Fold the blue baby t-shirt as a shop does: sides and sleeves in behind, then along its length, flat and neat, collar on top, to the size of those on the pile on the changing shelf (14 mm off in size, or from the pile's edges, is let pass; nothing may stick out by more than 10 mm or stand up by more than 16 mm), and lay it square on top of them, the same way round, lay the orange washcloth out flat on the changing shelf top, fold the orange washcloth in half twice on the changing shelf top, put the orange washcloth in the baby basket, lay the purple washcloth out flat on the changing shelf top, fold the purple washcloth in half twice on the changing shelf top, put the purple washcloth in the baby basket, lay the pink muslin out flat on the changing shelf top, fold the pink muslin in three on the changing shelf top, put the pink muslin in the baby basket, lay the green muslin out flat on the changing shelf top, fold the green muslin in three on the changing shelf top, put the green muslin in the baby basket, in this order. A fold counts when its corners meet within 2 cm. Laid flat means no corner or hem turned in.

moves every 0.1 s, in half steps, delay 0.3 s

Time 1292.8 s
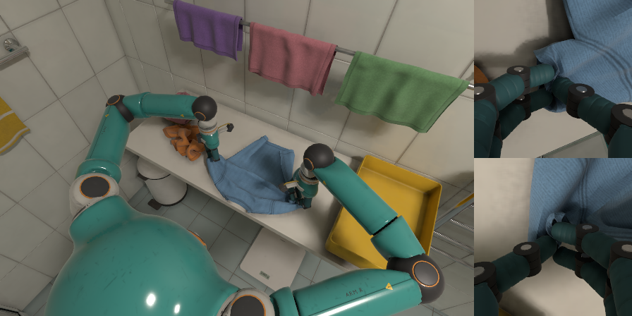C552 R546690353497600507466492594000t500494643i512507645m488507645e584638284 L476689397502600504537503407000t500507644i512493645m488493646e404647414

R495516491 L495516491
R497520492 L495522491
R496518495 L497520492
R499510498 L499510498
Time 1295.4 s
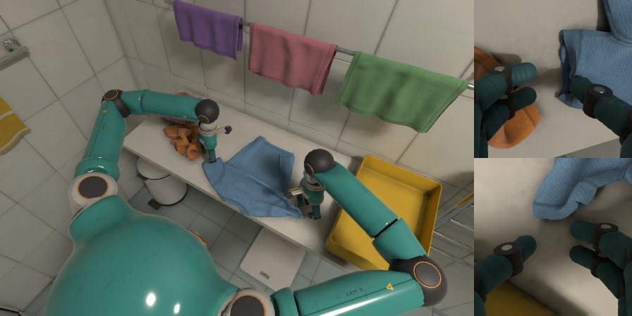C552 R555691349506600501477500597027t500477645i512522647m488522647e584636281 L473691404495599509534511407028t500523646i512478646m488478647e402640413

R501486540510528510500 L535488521503508488500
R500488541510528510500 L536492523503508488500
R498490545510526510500 L536492523504506489500
R497490548512526511500 L537492521504506489500
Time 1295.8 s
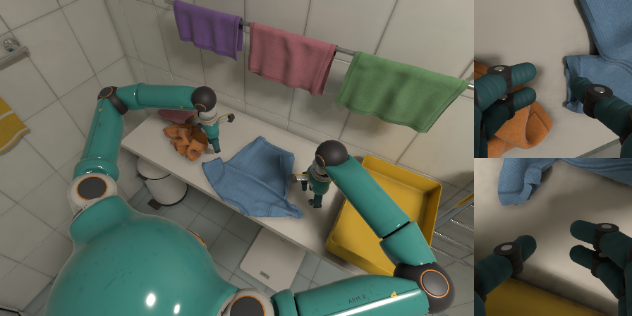C552 R555683356501599513494487599028t500477645i512522647m488522647e584635281 L479684407505599512529510405028t500523646i512478646m488478647e403638413

R496492549512528511500 L542494523504508489500
R493494552510528510500i500499500 L544496523504508489500t500499500
R491494559512528508500e489500534 L546496522501506489500i500501500m500501500
R491496559510528510500e489502532 L547498524503506488500
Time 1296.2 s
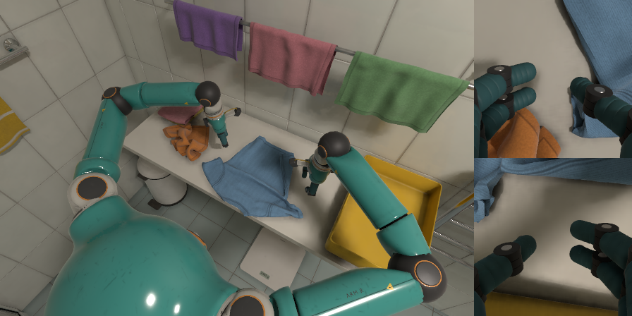C552 R555681366497598521515480597028t500477645i512522647m488522647e583636285 L487682412514598513525509404028t500523646i512478646m488478647e405639413

R490498562510528510500e487506536 L548498525504508489500
R487500564510526510500e486508537 L548500525504508489500
R491500543508518507500 L535500515
R497498518
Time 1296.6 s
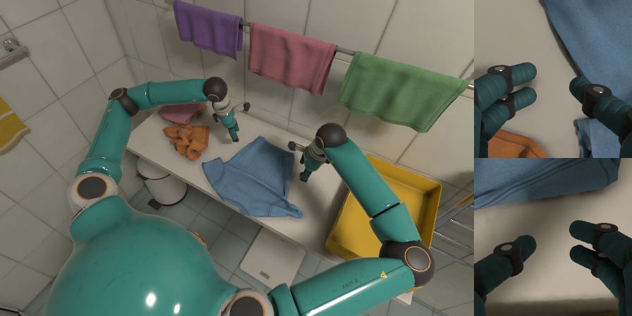C552 R554680378495595529537474589027t500477645i512521647m488522647e581637292 L497681417523596514521509403027t500522646i512479646m488479647e410640414

hold
hold
R481498489498514504500t500498500i500503500m500502500 L511500494497492500500t500502500i500497500m500497500
R464498477493530508500t500496500i500504500m500504500 L523500487494484502500t500504500i500496500m500496500
